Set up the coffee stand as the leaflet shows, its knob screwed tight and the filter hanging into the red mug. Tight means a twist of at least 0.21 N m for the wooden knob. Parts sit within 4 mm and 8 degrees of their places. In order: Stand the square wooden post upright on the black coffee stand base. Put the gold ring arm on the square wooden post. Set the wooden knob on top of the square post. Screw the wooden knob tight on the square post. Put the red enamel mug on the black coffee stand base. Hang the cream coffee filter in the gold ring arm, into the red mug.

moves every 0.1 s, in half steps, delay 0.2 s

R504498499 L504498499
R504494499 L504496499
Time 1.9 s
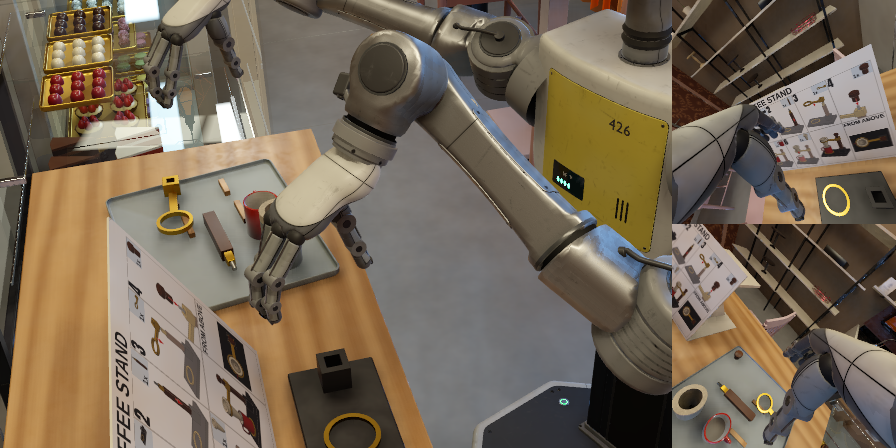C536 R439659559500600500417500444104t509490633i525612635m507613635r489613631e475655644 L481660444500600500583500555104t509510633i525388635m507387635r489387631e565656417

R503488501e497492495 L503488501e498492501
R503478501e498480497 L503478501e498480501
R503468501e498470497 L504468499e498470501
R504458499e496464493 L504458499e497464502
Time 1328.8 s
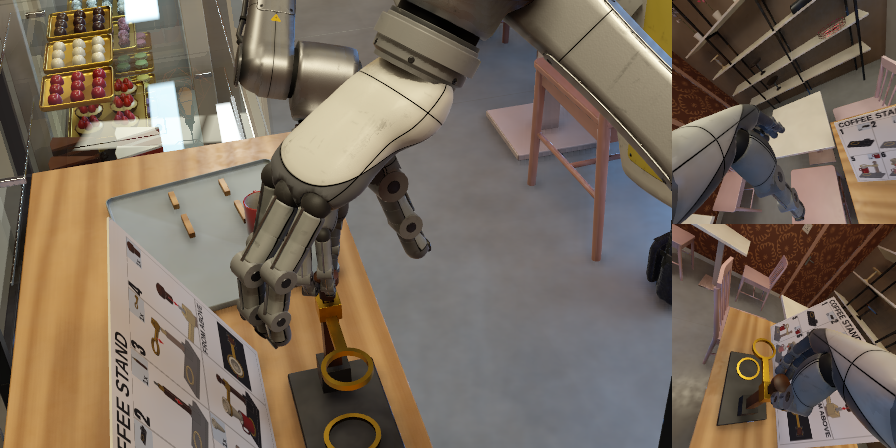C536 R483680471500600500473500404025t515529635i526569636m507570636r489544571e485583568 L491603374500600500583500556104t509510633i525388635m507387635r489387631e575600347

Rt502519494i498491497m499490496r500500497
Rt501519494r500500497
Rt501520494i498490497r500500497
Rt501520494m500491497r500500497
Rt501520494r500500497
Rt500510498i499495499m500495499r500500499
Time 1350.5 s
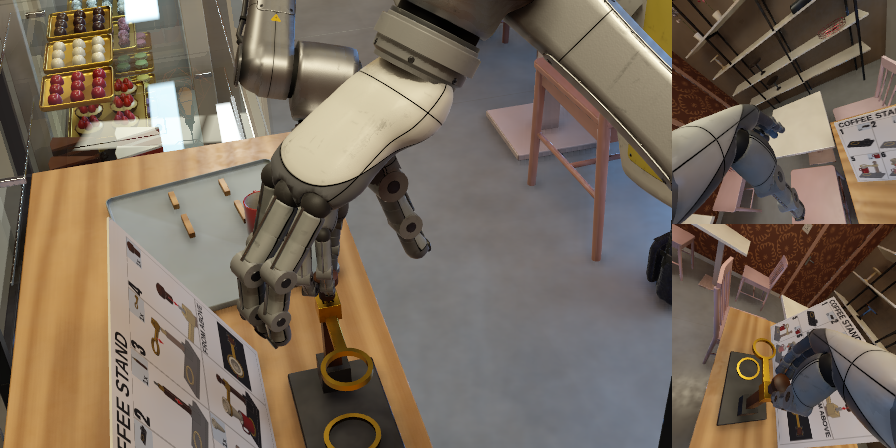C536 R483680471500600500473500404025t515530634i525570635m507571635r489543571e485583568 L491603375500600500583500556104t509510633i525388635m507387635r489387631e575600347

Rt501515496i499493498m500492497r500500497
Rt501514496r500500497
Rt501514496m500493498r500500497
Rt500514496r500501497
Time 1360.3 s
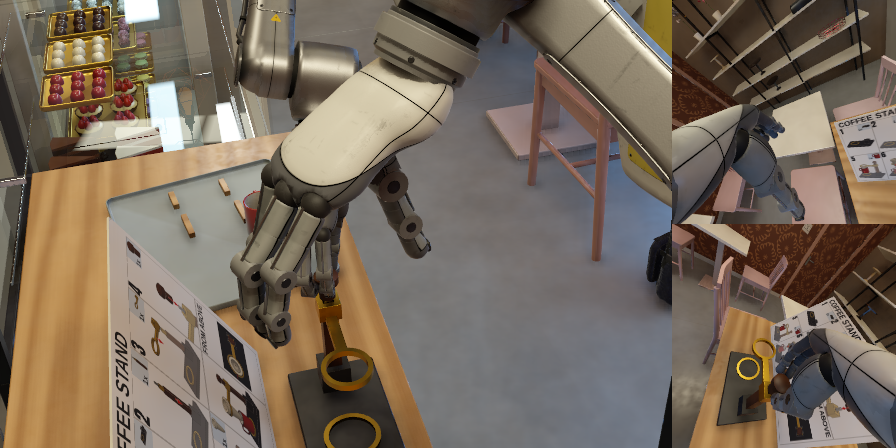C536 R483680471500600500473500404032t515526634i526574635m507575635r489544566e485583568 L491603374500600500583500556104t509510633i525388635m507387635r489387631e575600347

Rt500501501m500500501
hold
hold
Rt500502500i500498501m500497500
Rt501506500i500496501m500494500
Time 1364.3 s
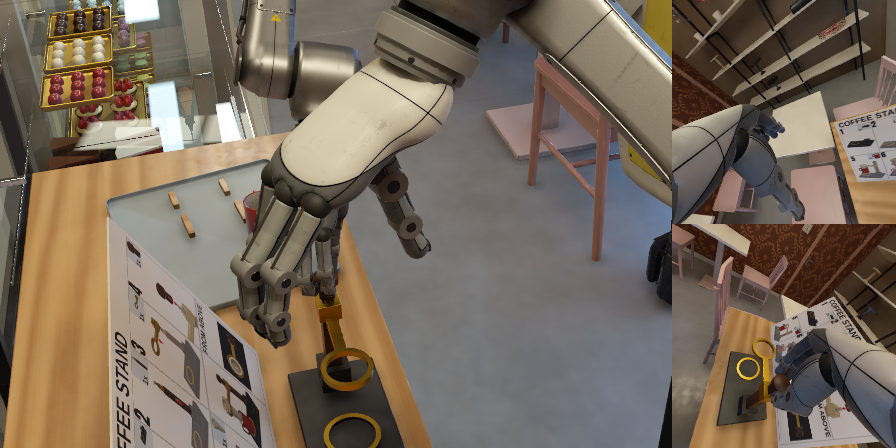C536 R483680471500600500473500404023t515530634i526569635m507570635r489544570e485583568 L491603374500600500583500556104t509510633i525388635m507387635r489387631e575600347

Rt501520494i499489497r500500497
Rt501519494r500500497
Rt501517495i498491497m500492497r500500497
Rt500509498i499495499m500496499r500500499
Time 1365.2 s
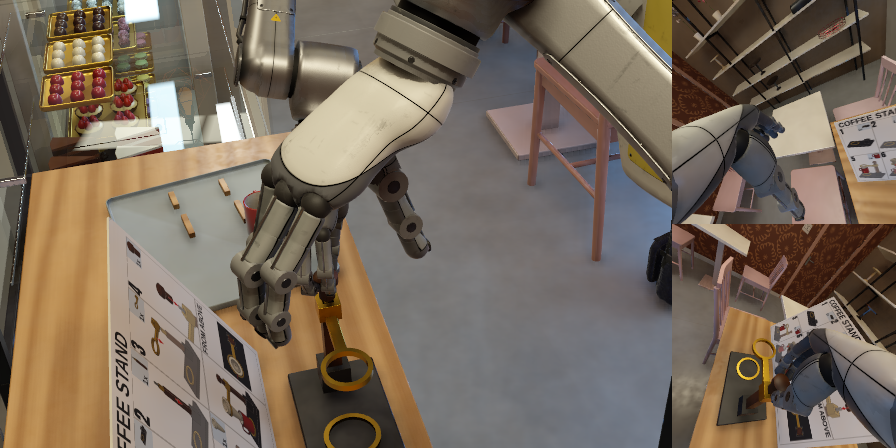C536 R483680471500600500473500404025t515529634i526570636m506570635r489544566e485583568 L491603374500600500583500556104t509510633i525388635m507387635r489387631e575600347

Rt499496500i500505500m500506500
Rt499494500i500506500r500500502
Rt499496500r500500503
Rt500499500r500500504
Rm501500500
Rm501500500
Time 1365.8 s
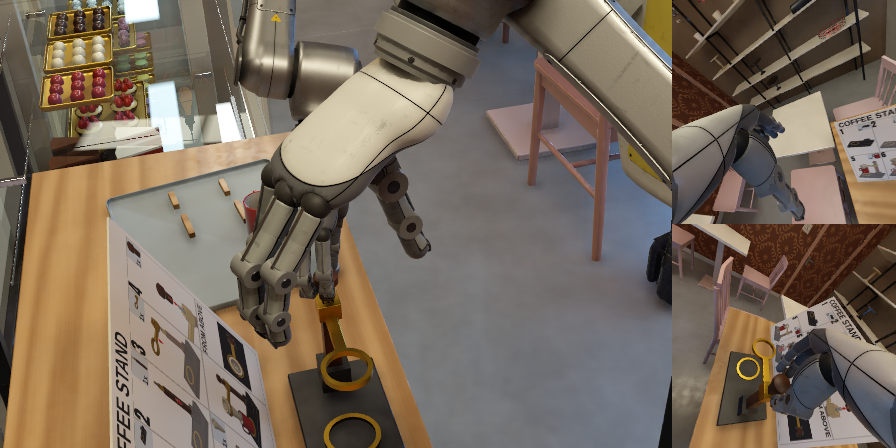C536 R483680471500600500473500404036t514524634i526576636m506576635r489544568e485583568 L491603374500600500583500556104t509510633i525388635m507387635r489387631e575600347

Ri499500500
hold
Rt501504500i500496500m500497500
Rt501505500i500495500m500495500
Ri500495500m500495500
Rt501504500i500495500m500495500
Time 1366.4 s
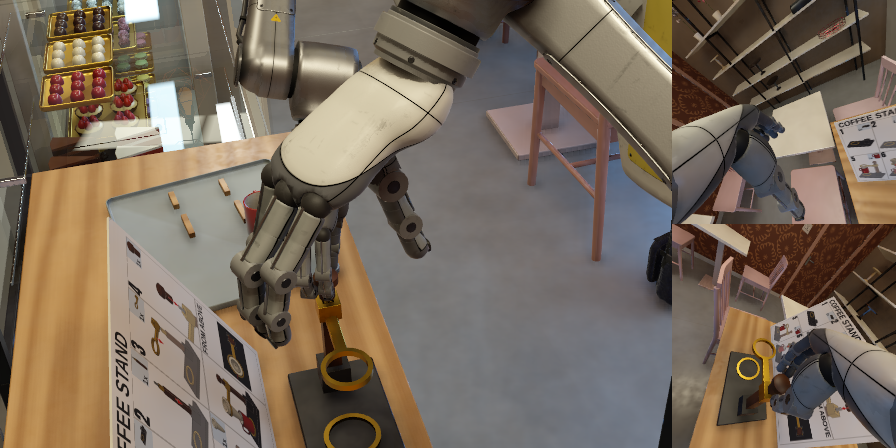C536 R483680471500600500473500404034t514525634i525576636m507576635r489544571e485583568 L491603374500600500583500556104t509510633i525388635m507387635r489387631e575600347

Rt500501500i500497500
Rt500508498i499496499m500497499r500500499
Rt501517495i499493497m499493496r500500497
Rt502522493i499491497m499491496
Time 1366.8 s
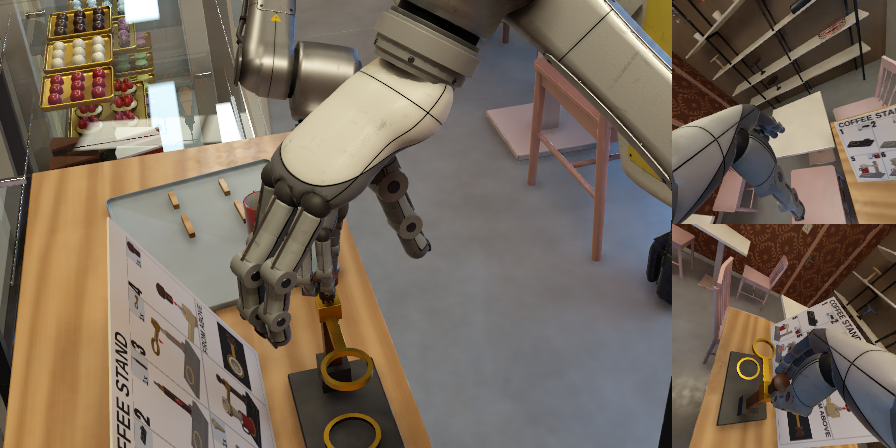C536 R483680471500600500473500404024t515530634i525569635m507570635r489544571e485583568 L491603374500600500583500556104t509510633i525388635m507387635r489387631e575600347

Rt501519494r500500497
Rt501520494i498490497m500491497r500500497
Rt501520494r500500497
Rt501520494r500500497
Rt501519494i499491497m500492497r500501497
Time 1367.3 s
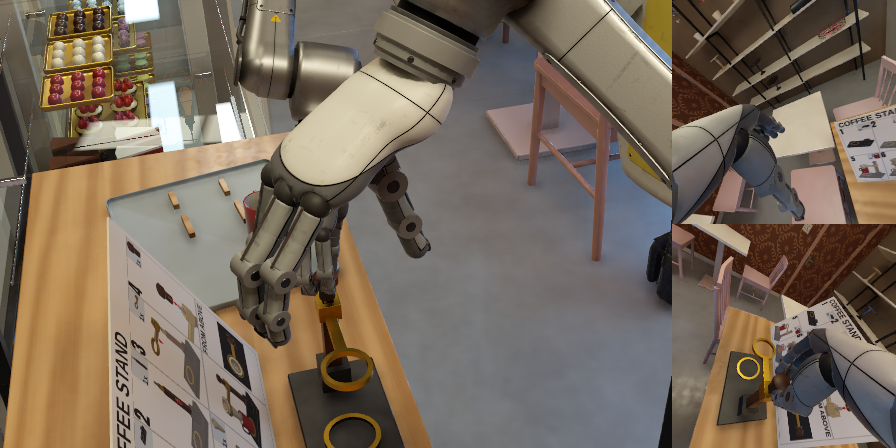C536 R483680471500600500473500404022t515532634i526569635m506569635r489544566e485583568 L491603375500600500583500556104t509510633i525388635m507387635r489387631e575600347

Rt500510498i499495499m500496499r500500499
Rt500500499i500499500m500499500r500500502
Rt500499500i500501500m500501500
hold
Rt500501500i500501500m500501500
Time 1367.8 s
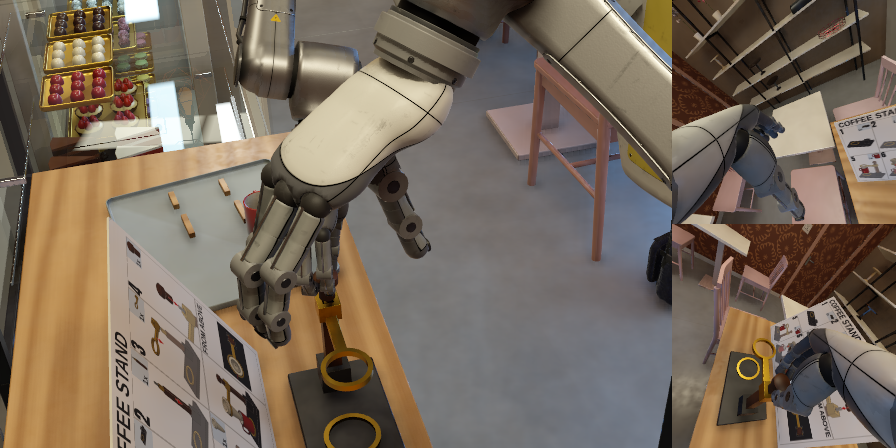C536 R483680471500600500473500404024t515530634i525569635m507570635r489544565e485583568 L491603375500600500583500556104t509510633i525388635m507387635r489387631e575600347

Rt500500499i500502500m500502500
Rt499496500i500505500m500505500
Ri500504500
Ri500503500
Ri500502500r500499503
Rm500501500r500499504
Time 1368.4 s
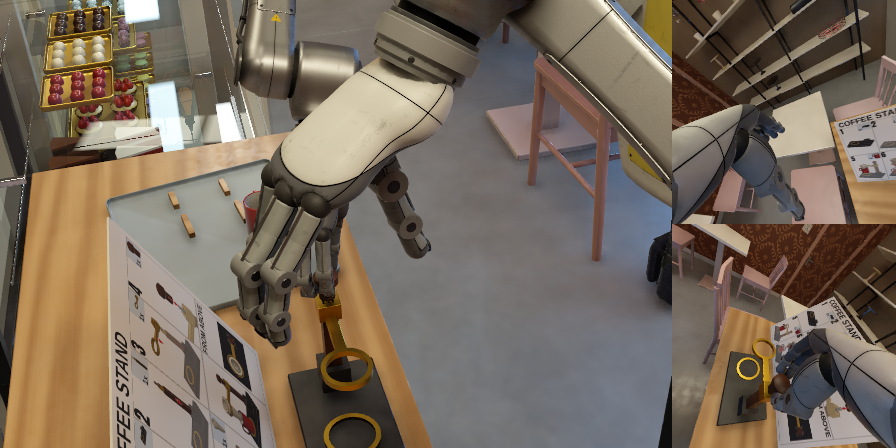C536 R483680471500600500473500404033t515526634i526574635m507575635r489544566e485583568 L491603374500600500583500556104t509510633i525388635m507387635r489387631e575600347

Rr500500504
hold
hold
Rt500503500i500497500m500497500r500500501
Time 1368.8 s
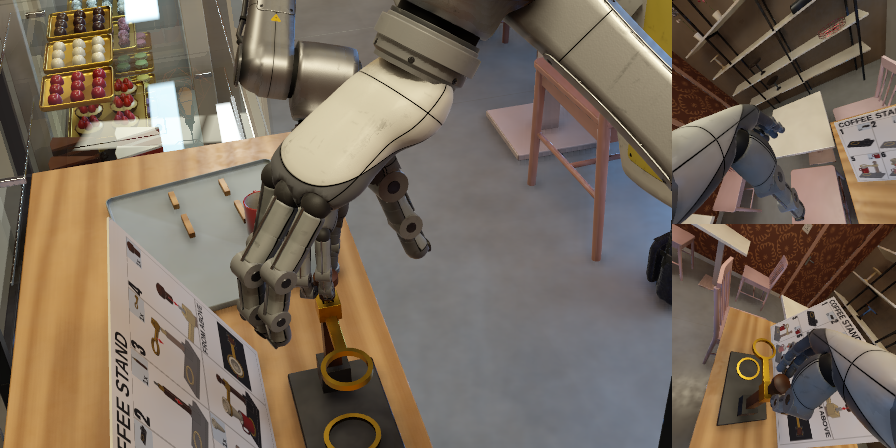C536 R483680471500600500473500404035t514525634i526576635m507576635r489543570e485583568 L491603374500600500583500556104t509510633i525388635m507387635r489387631e575600347

Rt501504500i500496500m500496500
Rt501504500i500496500m500496500
Rt501504500i500496500m500496500
Ri500496500m500496500
Rt500499500i500501500m501500500
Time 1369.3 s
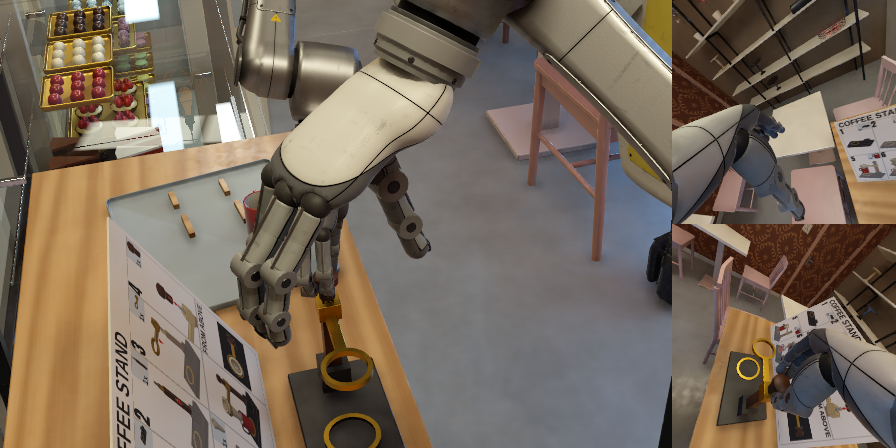C536 R483680471500600500473500404027t515529634i526572635m507572635r489543571e485583568 L491603375500600500583500556104t509510633i525388635m507387635r489387631e575600347

Rt500508498i499497499m500497499r500500499
Rt501517495i499493498m500493497r500500497
Rt501516496i499493498m499493497
Rt501516496i499493498m500492497r500500497
Rt501516496i499493498r500500497
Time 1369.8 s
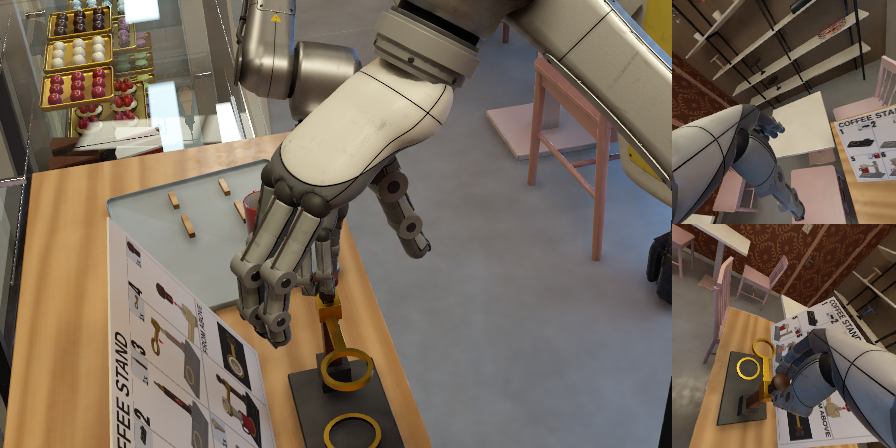C536 R483680471500600500473500404022t515531633i525569635m507570635r489544568e485583568 L491603375500600500583500556104t509510633i525388635m507387635r489387631e575600347

Rt501516496i499492498r500500497
Rt501516495r500500497
Rt501517495r500501497
Rt501516495r500501497
Rt500508498i499496499m500496499r500500499
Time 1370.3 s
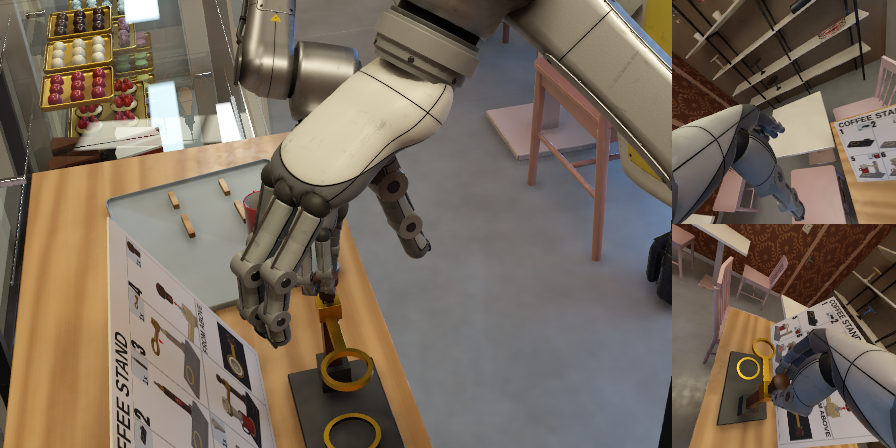C536 R483680471500600500473500404022t515531634i526569635m507570635r489544565e485583568 L491603375500600500583500556104t509510633i525388635m507387635r489387631e575600347

Rt500499500i500499500m500499500r500499502
Ri500501500m500501500
hold
Rt500500499i500502500m500502500
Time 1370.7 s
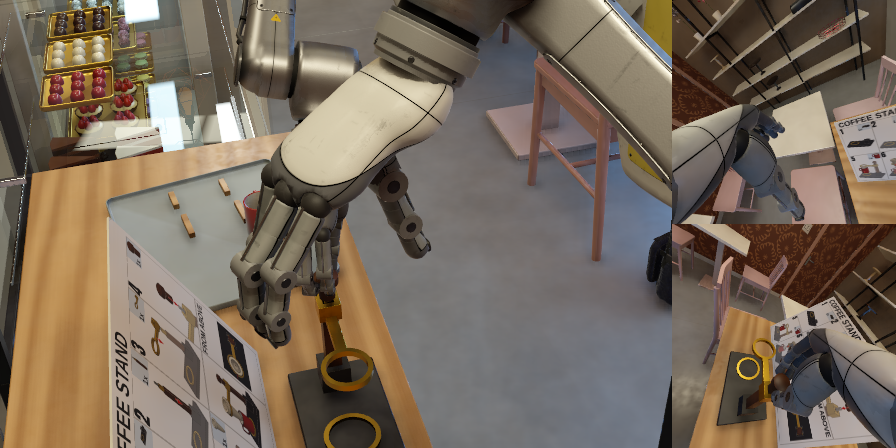C536 R483680471500600500473500404025t515529634i526570635m507571635r489543565e485583568 L491603374500600500583500556104t509510633i525388635m507387635r489387631e575600347

Rt500499500
Rt499496500i500504500m500505500
Rm500504500
Ri500503500r500500501
Ri500502500r500500504
Ri500502500r500500505
